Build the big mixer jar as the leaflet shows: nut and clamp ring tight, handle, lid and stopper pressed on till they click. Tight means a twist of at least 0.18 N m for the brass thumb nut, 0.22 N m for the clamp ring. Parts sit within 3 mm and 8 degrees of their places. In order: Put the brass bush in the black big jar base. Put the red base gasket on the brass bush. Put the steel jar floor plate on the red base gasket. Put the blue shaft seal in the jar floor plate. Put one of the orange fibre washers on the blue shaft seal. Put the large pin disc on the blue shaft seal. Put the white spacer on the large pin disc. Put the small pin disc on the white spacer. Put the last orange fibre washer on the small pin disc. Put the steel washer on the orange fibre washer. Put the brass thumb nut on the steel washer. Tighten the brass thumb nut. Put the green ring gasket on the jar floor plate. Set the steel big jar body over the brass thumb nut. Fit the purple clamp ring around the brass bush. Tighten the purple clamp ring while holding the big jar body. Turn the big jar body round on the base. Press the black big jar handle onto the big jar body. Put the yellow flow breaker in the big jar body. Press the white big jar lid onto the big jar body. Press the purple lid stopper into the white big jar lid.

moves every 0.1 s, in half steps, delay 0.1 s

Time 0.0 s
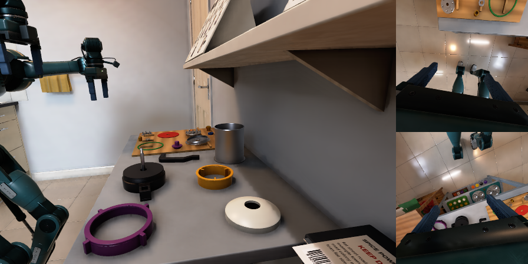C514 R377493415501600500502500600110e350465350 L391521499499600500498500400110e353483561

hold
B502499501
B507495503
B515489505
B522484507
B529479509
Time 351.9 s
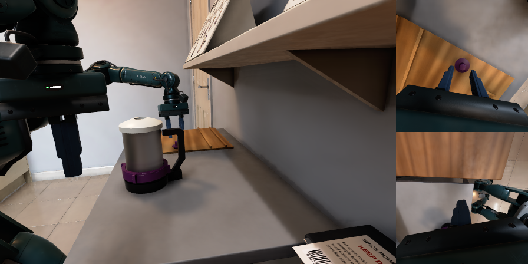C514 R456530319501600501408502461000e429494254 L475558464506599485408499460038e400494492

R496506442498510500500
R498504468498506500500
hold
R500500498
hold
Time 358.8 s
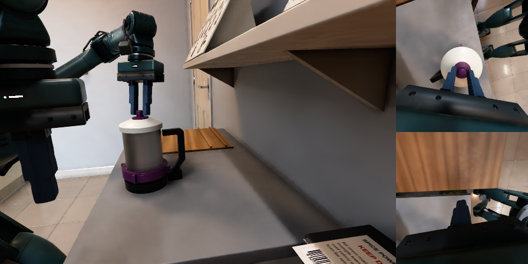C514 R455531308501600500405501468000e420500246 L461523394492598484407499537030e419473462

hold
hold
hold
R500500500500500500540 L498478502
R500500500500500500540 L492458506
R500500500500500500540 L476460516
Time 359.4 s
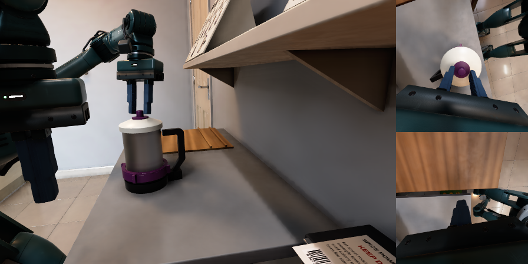C514 R455531309501600500405501468002e420500246 L460521394492598484407499537034e419472462

R500500500500500500540 L458472528500500500525
R500500500500500500540 L438484540
L426492546e444496556
L426498546
L434500542502500502500
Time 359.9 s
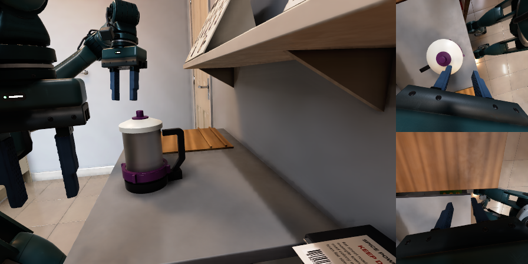C514 R455531308501600500405501468047e420500246 L447514403493598484407499537052e408470472

L446502536
R500500500 L458502528
L476500514
hold
L500500500
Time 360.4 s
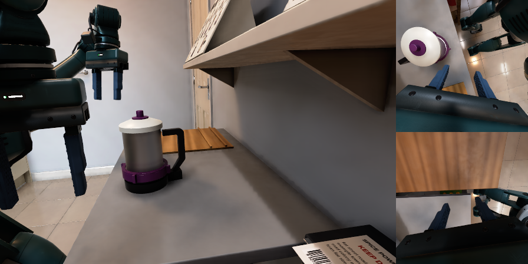C514 R455531308501600500405501468060e420500246 L434514411492598484407499537059e398472482

hold
hold
hold
hold
hold
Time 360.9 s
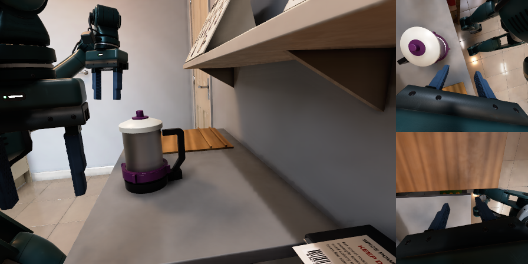C514 R455531308501600500405501468060e420500246 L434514411492598484407498537059e398472482

hold
hold
hold
hold
hold
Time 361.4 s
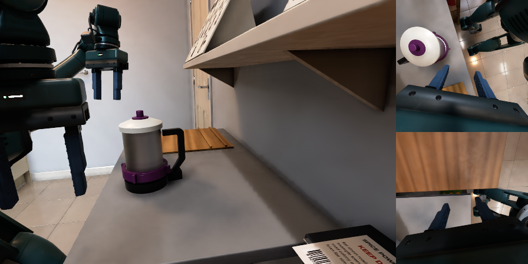C514 R455531308501600500405502468060e420500246 L434514411492598484407498537059e398472482

done
